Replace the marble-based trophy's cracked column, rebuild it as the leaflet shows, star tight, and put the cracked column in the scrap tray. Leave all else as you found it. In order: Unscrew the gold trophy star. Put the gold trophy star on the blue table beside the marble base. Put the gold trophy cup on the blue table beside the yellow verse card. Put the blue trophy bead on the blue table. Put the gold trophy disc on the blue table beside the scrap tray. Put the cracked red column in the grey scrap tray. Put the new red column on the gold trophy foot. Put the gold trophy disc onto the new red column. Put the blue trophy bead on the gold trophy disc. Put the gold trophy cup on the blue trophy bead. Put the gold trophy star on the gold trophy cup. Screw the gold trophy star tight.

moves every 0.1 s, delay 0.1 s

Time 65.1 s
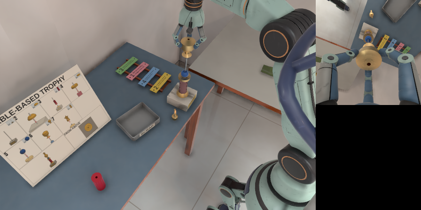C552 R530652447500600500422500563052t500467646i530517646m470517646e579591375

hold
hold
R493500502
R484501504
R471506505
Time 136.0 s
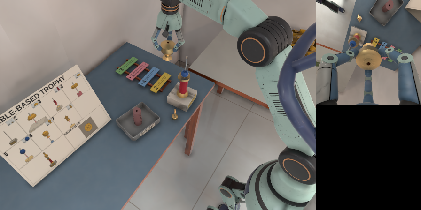C552 R516653446499600500423499563052t500467646i530516646m470517646e573595378

R537496504
R523500502
R511502501
hold
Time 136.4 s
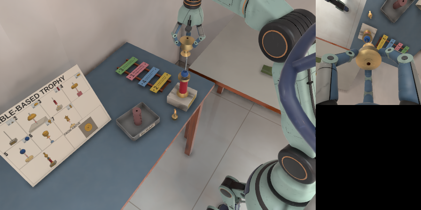C552 R530651447499600500423500563052t500467646i530516646m470517646e579591375

hold
Ri486494496
hold
R500502499
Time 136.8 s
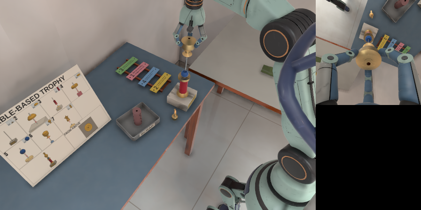C552 R530651447500600500423500563052t500467646i530517646m470517646e579591375

R499504499
R499504500
R500505500
R500505500
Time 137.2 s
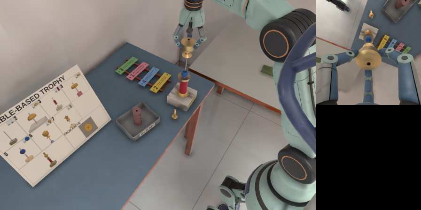C552 R530653447500600500423500563052t500467646i530517646m470517646e579591375

R500505499
R500505499
R500505500
hold
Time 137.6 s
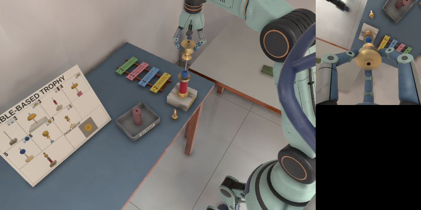C552 R530656447500600500423500563052t500467646i530517646m470517646e579591375

hold
hold
R500503500
R500508500
R500515500
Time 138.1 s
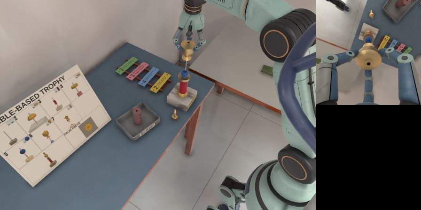C552 R530657447500600500423500563052t500467646i530517646m470517646e579591375

R500521500
R500529500
R500533500
R500527500
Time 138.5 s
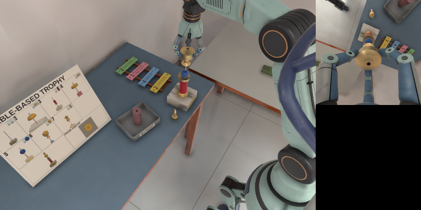C552 R530668447500600500423500563052t500467646i530517646m470517646e578592376

R500517500
R500512500
R500509500t500507498i489495497m510495497
R500505500t500502499i496498499m503498499
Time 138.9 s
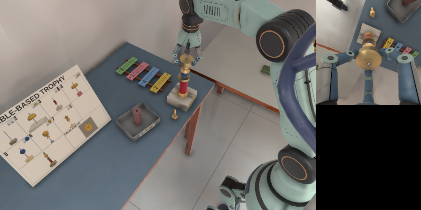C552 R530676447500600500423500563052t500467646i530517646m470517646e577593377

R500502500t500499500i501501500m499501500
Rt500497500i503502500m497502500
Rt500495500i504503500m496503500
Rt500485500i512507500m489507500
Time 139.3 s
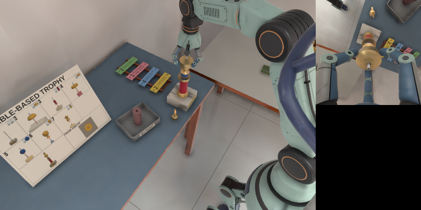C552 R530677447500600500423500563059t500464646i532518646m467519646e577593377

Rt500488500i510506500m491505500
Ri507504500m494504500
hold
R500497500
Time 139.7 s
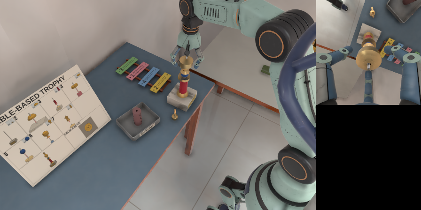C552 R530677447500600500423500563080t500452646i541524646m459524646e577593377

R500489499
R496480496500498500500
R487472489500494500500
R478473479500490500500t500511500i491495500m509495500
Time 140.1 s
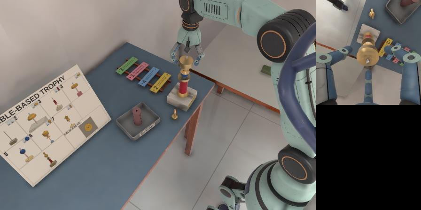C552 R528668445500600500420500560080t500452646i541524646m459524646e577592375

R471484470500487500500t500503500i496498500m504498500
R470501465500485500500t500503500
R477521466500485500500t500504500i496498500m504498500
R486536470499486500500t500504500
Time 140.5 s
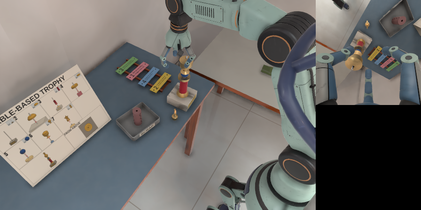C552 R516669431500600501409500542069t500457646i537521646m464521646e575590369

R494544477499486500500t500504500
R500549482500485500500i499499500m500499500
R504551486500485501500t500504500i494497499m505497499
R507550489500485501500t500503500i498499500m502498500
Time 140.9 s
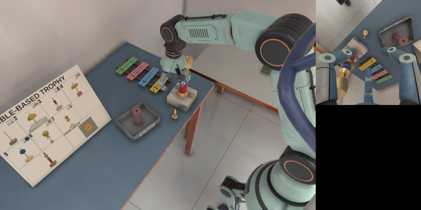C552 R515687423501600500403500523062t500461646i534519647m467519646e574590368

R510550492500485500500i496497499m504498499
R511549495500486500500i500500501m500500501
R509548497500487500500
R507542499500488500500
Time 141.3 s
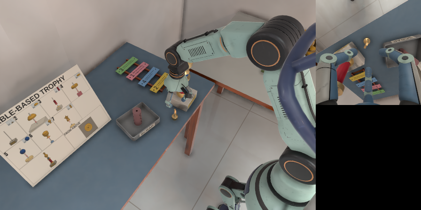C552 R520712420500600500400500498056t500464646i531518647m469518646e568595373

R503529500500492500500
R501516500500495501500
R500506500
hold
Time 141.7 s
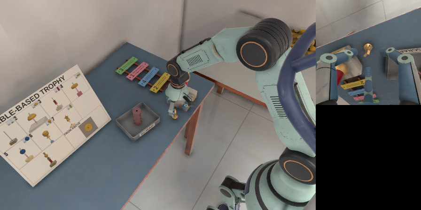C552 R521720420500600500401500490056t500464646i531518647m469518647e566598376

hold
R500506500
R500513500
R500521500
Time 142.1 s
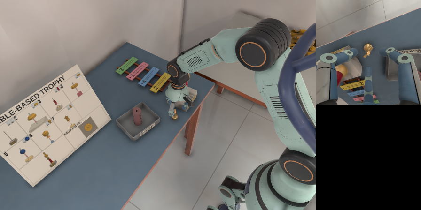C552 R520723420500600500401500490056t500464646i531518647m469518647e565599377

R500527500t500504501i495497500m505497500
R500528501
R501526501t500510500i490494499m509495500
R501520500t500513500i489493500m511494500
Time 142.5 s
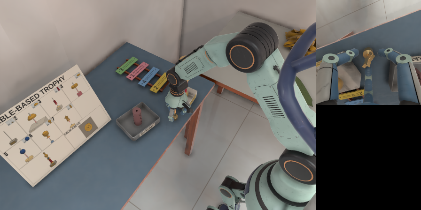C552 R521735420500600500401500490045t500469647i526515647m474515647e560606381

R500512499t500513500i489493500m511494500
R499506500t500504499i498499499m503498499
R500503500t500505498i493496497m507496497
Rt500509496i488493494m511493494
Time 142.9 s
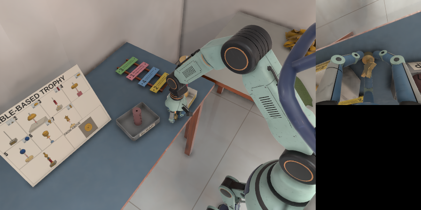C552 R521738420500600500401500490027t500479647i518510647m482511647e559607382

Rt500512495i484491493m515491493
hold
Rt500511495
R500499500t500512495m514492493
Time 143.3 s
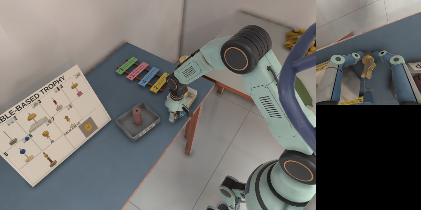C552 R521739420500600500401500490023t500480646i516509646m483509646e559608382

R500493500i485491492m515492493
R501485500
R502474498500496499500
R503464496500491500500
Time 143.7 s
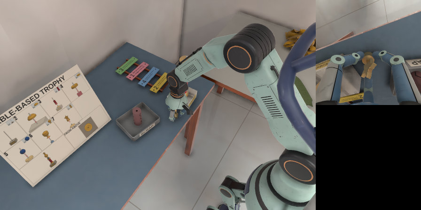C552 R521732420500600500401500487022t500480646i516509646m483509646e562604380

R504456490500489500500
R506452485500488500500
R507452483500487500500
R507452483500486499500
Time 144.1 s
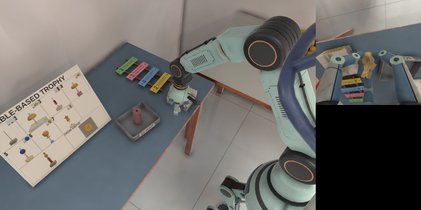C552 R524711414499600501405499469022t500480646i516509646m483509646e572591369

R507451484499486499500
R507451486499487499500
R508450491499487499500t500512495i485490492m515492492
R508450498500487500500
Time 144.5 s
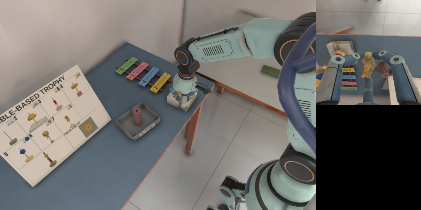C552 R527690408500600500413500450022t500480646i516509646m483509646e583583358

R507452509500487500500
R506455519499487499500
R505463531499486499500
R504472540500486500500
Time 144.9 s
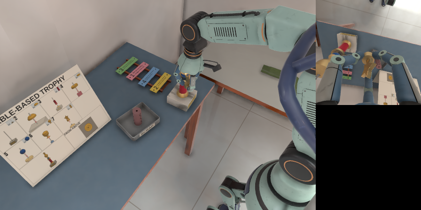C552 R530670416500600500425500433022t500480646i517509646m484510646e587581356

R503480546500487500500
R502486549500488499500
R501494550500487499500
R500500547501488500500
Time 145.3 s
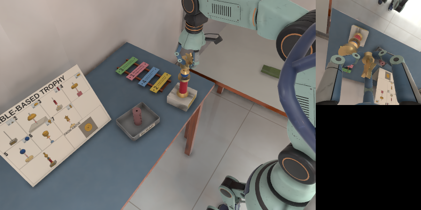C552 R531663437500600499440500420022t500480646i517509646m484510646e581587368

R500503534501492500500
R500504521501495500500
R499503510501497500500
hold
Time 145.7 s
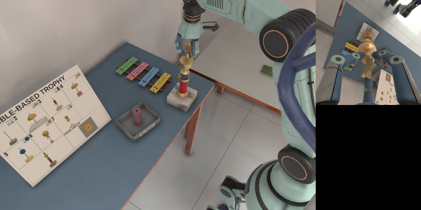C552 R531664447500600500448500415022t500480646i517509646m484510646e578592376

hold
hold
R500501500
R500503500m514490492
R499505500
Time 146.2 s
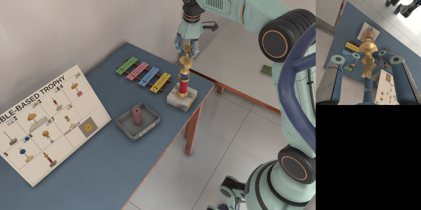C552 R531665447500600500448500415022t500480646i517509646m484510646e578591376

R499505500
R500505500
R501505500
R500505500
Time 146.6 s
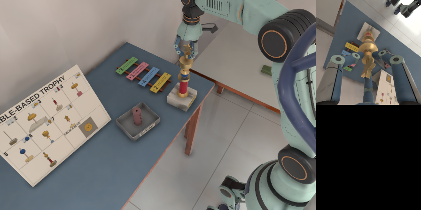C552 R530667447500600500448500415022t500480646i516509646m483509646e578592376

R500505500
R500504500
hold
hold
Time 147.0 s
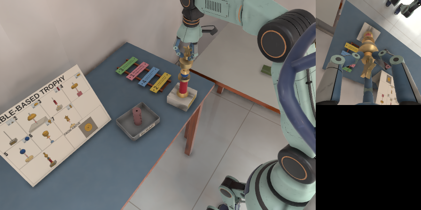C552 R530669447500600500448500415022t500480646i516509646m483509646e578592376

R500500500500525500500t500514493i485490491m516491491
R500500500500550500500i484490491
R500500500500557500500
R500500500500558500500t500514494
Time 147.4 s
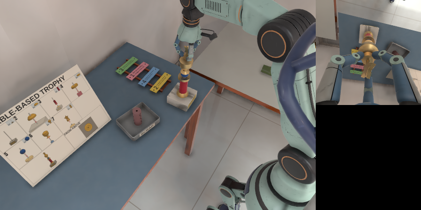C552 R530669447500600500409500458022t500480646i516508646m484510646e578592376

R500500500500559500500
R500500500500559500500
R501500500500558500500
R501500500500559500500
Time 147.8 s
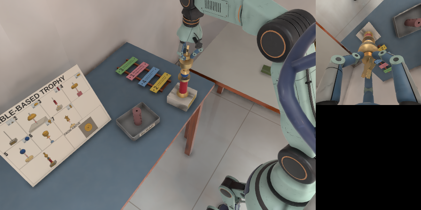C552 R530669447501600500410501544022t500481646i517508646m484510646e578592376

R501500500500559500500
R500500500500559500500m515488492
R500500499500558500500
R500500499500559500500
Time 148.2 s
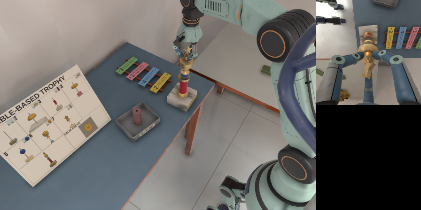C552 R530669448500600500478501598022t500481646i517509646m484510646e578592376

R500500499500559500500
R500501499501558500500
R500501499501559500500
R500501499500558500500
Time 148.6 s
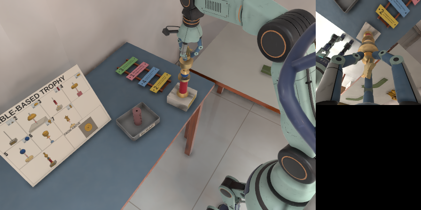C552 R530669448500600500554500584022t500481646i517509646m484510646e578592376

R500501499500558500500
R500501499500559500500
R500501499500559501500
R500501499500559500500
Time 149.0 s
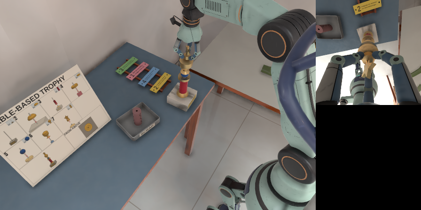C552 R530669448500600500600500500022t500480646i517508646m484510646e578592376

R500501499500559500500
R499501500500554500500
R500500500500533500500
R500500500500512500500
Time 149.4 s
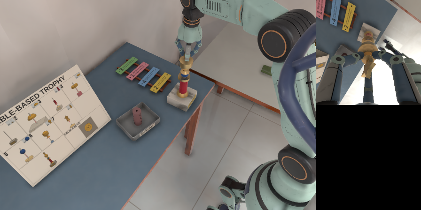C552 R530669448500600500574500433022t500480646i517508646m484509646e578592376

R500501500500502500500
hold
Rt500511495i487493493m511491493
Rt500504498i495498498m504497498
Rt500499500i501500500m499501500
Rt500497500i503501500m497502500
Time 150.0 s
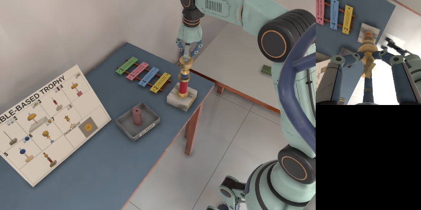C552 R530669448500600500573500432024t500479646i518509646m483510646e578592376

Rt500495500i504502500m496502500
Rt500493500i506504500m493504500
Rt500496500m495503500
Ri503503500
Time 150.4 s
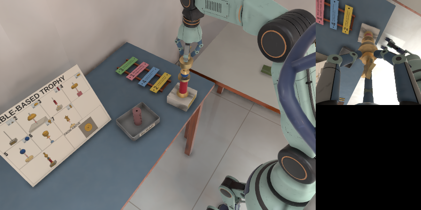C552 R530669448500600500573500432037t500473647i523512646m477513646e578592376

R500499500500496500500
R500499500500476500500i500501500
R500500500500454500500
R500500500500444500500
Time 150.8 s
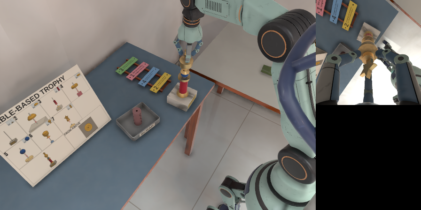C552 R530669448500600500593500463039t500473647i524513646m476514646e578592376

R499500500500442500500
R499500500500443500500
R500500500500442500500
R500500500500442500500
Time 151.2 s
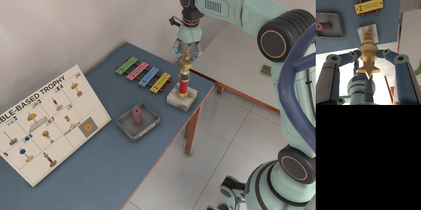C552 R530669447500600500588500548039t500473647i524513646m476514646e578592376

R500500500500442500500
R500500500500442500500
R500500500500443500500
R500500500499443500500
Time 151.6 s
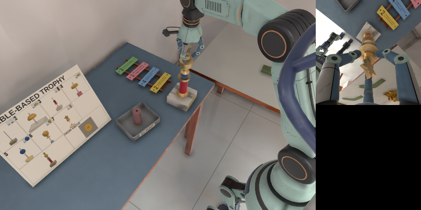C552 R530669447500600500519500598039t500473647i524513646m476514646e578592376

R500500500499442500500
R500500500500442500500
R500500500500442500500
R500500500500442500500
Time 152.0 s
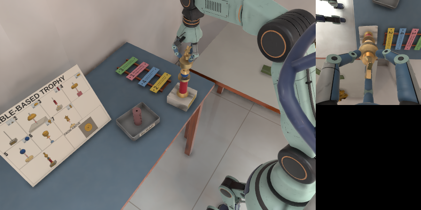C552 R530669447500600500436500577039t500473647i524513646m476514646e578592376

R500500501500443500500
R500500500500442500500
R500500500500442500500
R500500500500442500500
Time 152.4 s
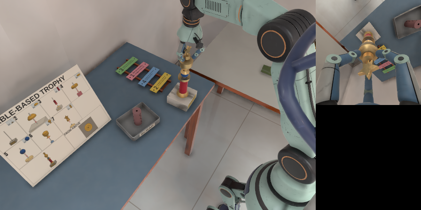C552 R530669447500600500400500499039t500473647i524513646m476514646e578592376

R500500500500443500500
R500500500500442500500
R500500500500442500500
R500500500500443500500
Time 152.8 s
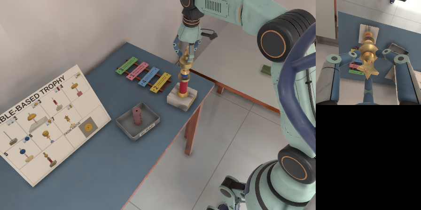C552 R530669448500600500438500422039t500473647i524513646m476514646e578592376

R500500500500443500500
R500500500500442500500
R500500500500446500500t500506500i495497500m504497500
R500500500500466500500t500503500i498499500m501499500
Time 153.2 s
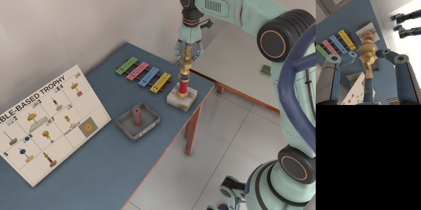C552 R530669448500600500518500402037t500474647i523513646m477514646e578592377

Rt500506498i493496497m507496497
Rt500505500i496498500m504498500
hold
Rt500498501
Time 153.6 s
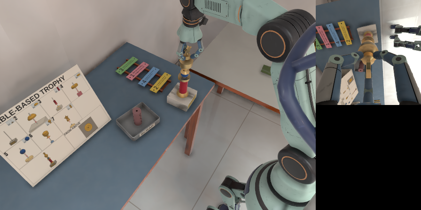C552 R530669448500600500528500404026t500479647i518510646m482511646e578592376

R500500500500504501500i502501501m503498501
R500500499500524500500t500502499i498499499m501499499
R500500500500546500500t500509497i492495496m507496496
R500501501500556500500t500514495i485492493m513492493
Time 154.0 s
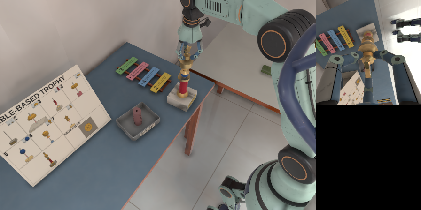C552 R530669448500600500492500400025t500479646i518510646m483510646e578592376

R500500500500558500500t500515494i482490491m516490491
R500500500500558500500
R500500500500557500500
R500500500500558500500i484491491
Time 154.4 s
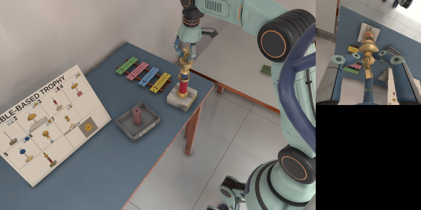C552 R530669448500600500418500443022t500481646i516510646m484510645e578592376

R500500499500559500500
R500500499500558500500
R500500500500558500500
R500500500500558500500
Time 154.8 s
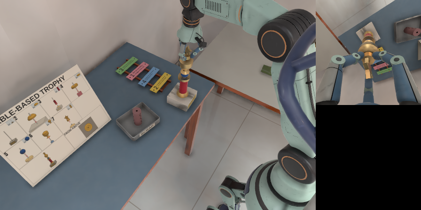C552 R530669448500600500404500528022t500481646i516510646m484510645e578592376

R500500499500557500500
R500500499500557500500
R500500500500559501500
R500500500500558501500
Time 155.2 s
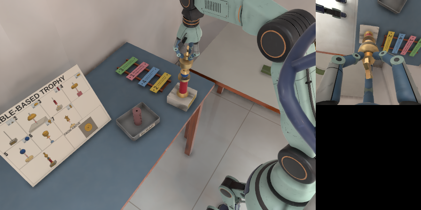C552 R530669448500600500460500592022t500481646i516510646m484510645e578592376

R500500500500558500500
R500500500500558500500
R500500499500557500500
R500500499500558500500
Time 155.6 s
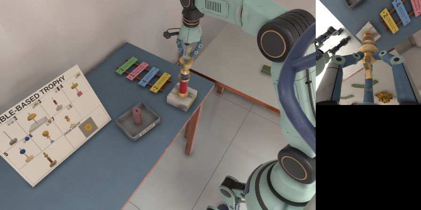C552 R530669448500600500535500594022t500481646i516510646m484510645e578592376

R500500500500559500500
R500500500500558500500i483491491m514489492
R500500500500558500500
R500500500500558500500
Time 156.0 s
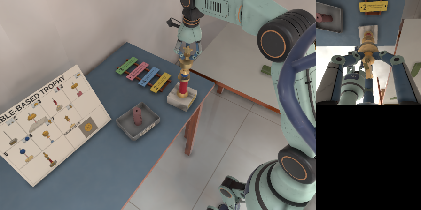C552 R530669448500600500598500521022t500481646i516510646m484510645e578592376

R500500499500557500500
R500500499500557500500
R500500499500554500500
R500500499500534499500
